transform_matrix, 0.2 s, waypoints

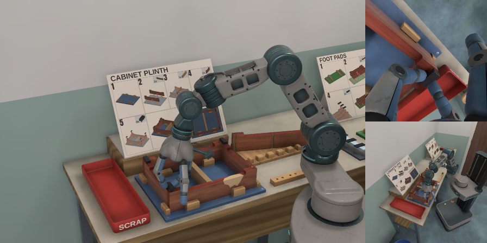R 550 46 92, 18 17 -97, 70 67 25, 9, tips 0 -13 155, 99 0 155, 0 15 157, -98 0 155. Base. Camera 140 1167 885, 28 -85 -44, -95 -31 -1
matrix: -0.693 0.698 0.182 0.550 0.721 0.671 0.172 0.046 -0.002 0.250 -0.968 0.092; gripper: 0.009; thumb: 0.000 -0.013 0.155; index: 0.099 0.000 0.155; middle: 0.000 0.015 0.157; ring: -0.098 0.000 0.155
base: 0.000 0.000 0.000

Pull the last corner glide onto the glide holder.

matrix: -0.693 0.717 0.080 0.552 0.721 0.689 0.077 0.047 0.000 0.111 -0.994 0.096; gripper: 0.000; thumb: 0.000 0.007 0.142; index: 0.098 0.000 0.156; middle: 0.000 -0.023 0.127; ring: -0.098 0.000 0.156
